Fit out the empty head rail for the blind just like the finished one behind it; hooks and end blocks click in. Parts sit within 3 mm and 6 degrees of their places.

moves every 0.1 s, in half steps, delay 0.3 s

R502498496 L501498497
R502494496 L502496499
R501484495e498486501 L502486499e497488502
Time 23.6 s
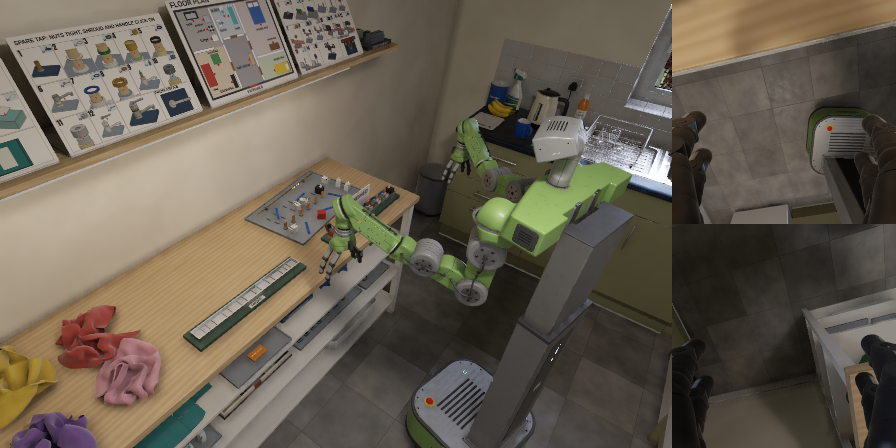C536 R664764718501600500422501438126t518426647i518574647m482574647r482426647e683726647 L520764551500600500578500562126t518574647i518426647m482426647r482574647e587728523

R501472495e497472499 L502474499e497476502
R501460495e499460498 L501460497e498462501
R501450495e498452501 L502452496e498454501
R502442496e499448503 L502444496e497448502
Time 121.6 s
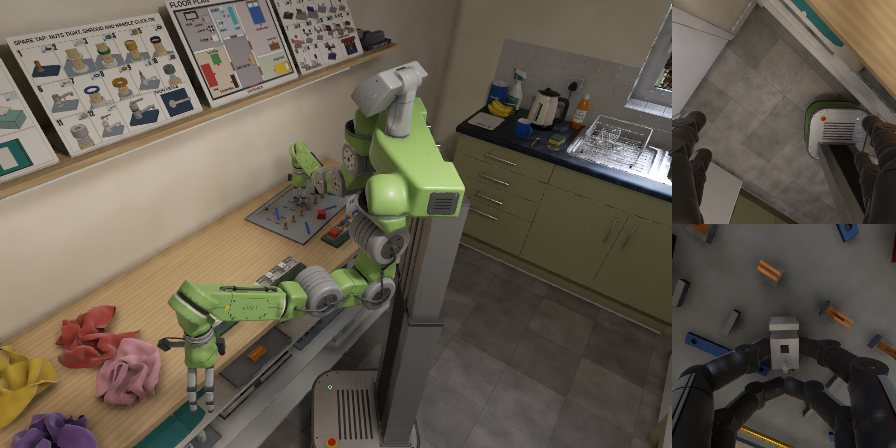C536 R476787688501600501503501400015t518485646i518517646m482505641r482495641e508716619 L438724407500600500497500600126t518574647i518426647m482426647r482574647e500689444

R486460450500506500500
R480470423499510499500
R474482398499512499500
R469492387497512500500
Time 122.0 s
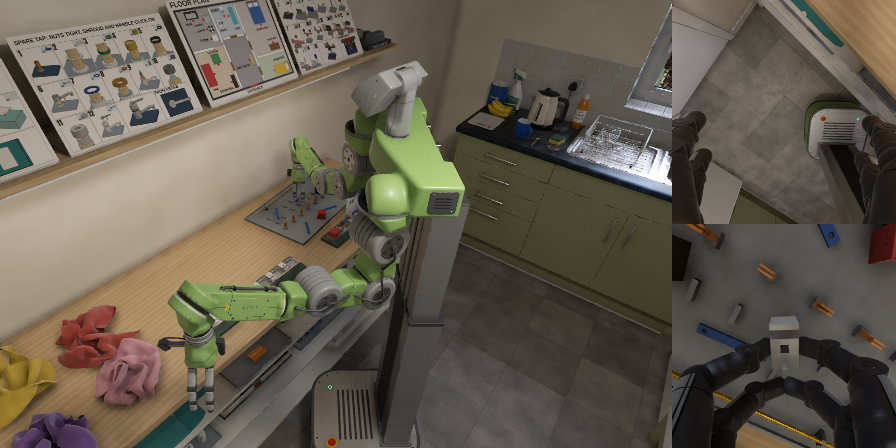C536 R476780687501600501503501400015t518485646i518517646m482505641r482495641e509717616 L438724407500600500497500600126t518574647i518426647m482426647r482574647e500689444

R467498381497514500500
R464498381499514499500
R461498381499514499500
R461498381497514500500
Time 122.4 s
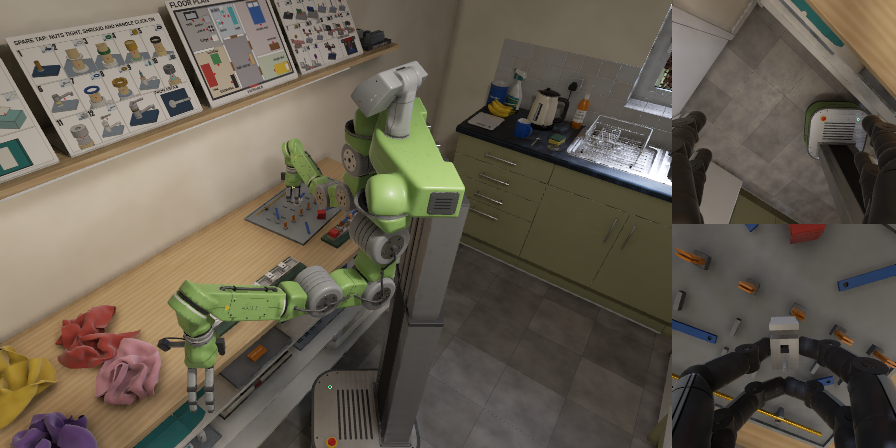C536 R469775667501600501495501400015t518485646i518517646m482505641r482495641e510724602 L438724407500600500497500600126t518574647i518426647m482426647r482574647e500689444

R462500382497514500500
R465502383497514500500
R467502381497514500500
R467498378499514501500
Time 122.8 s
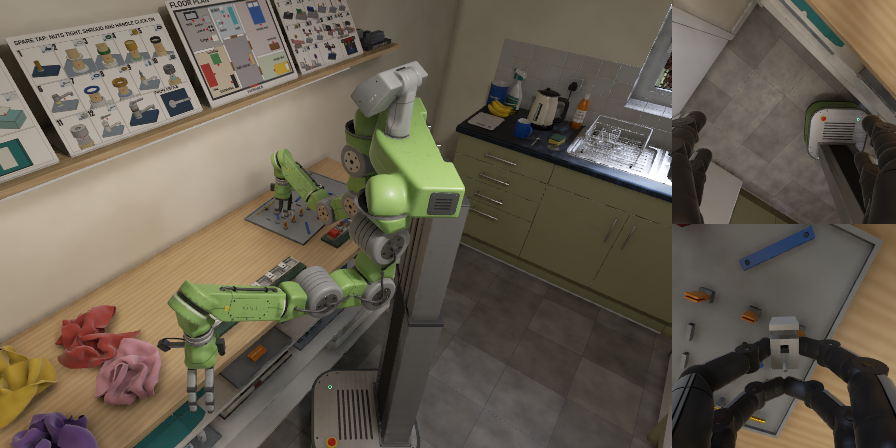C536 R461774641501600502484502401015t518485646i518517646m482505641r482495641e512729587 L438724407500600500497500600126t518574647i518426647m482426647r482574647e500689444

R464494375499514501500
R465494377497514500500
R465496377497514500500
R467496378497514500500
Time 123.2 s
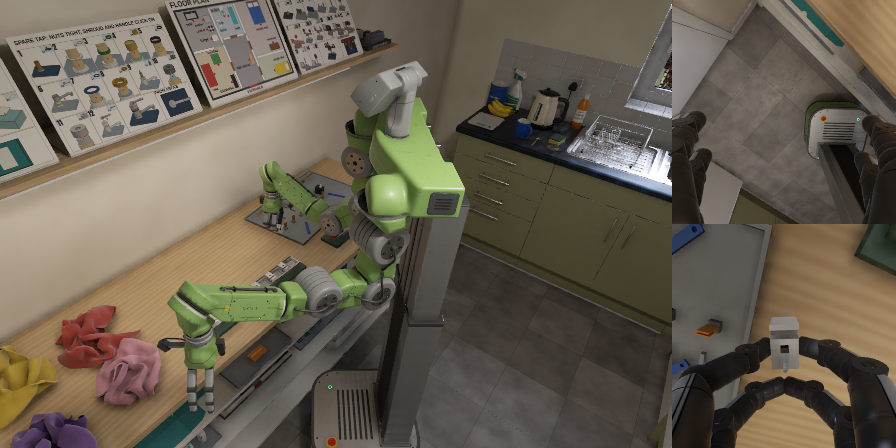C536 R454774619501600502475502403015t518485646i518517646m482505641r482495641e515732576 L438724407500600500497500600126t518574647i518426647m482426647r482574647e500689444

R465496380497514500500
R462496380497514500500e477496478
R461498381499514501500e470494476
R461498381499514501500e466494472
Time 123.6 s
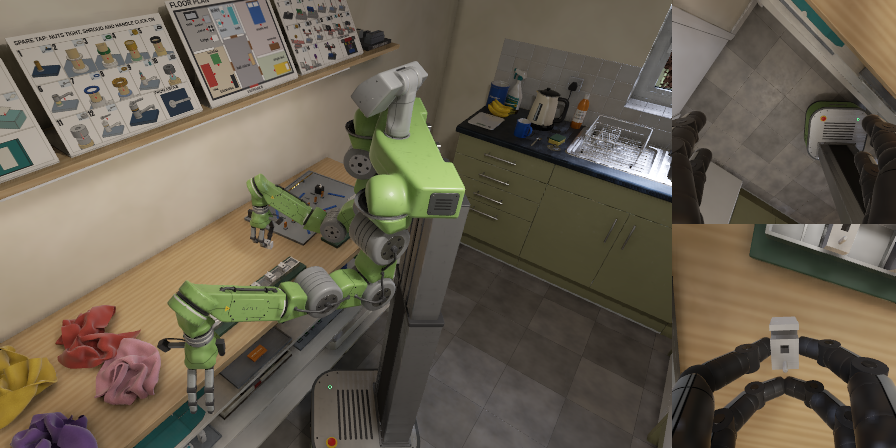C536 R445773589501600502464502407015t518485646i518517646m482505641r482495641e515734570 L438724407500600500497500600126t518574647i518426647m482426647r482574647e500689444

R463498377497514500500
R464498378496514501500
R464498381497514503500
R465502380499514501500
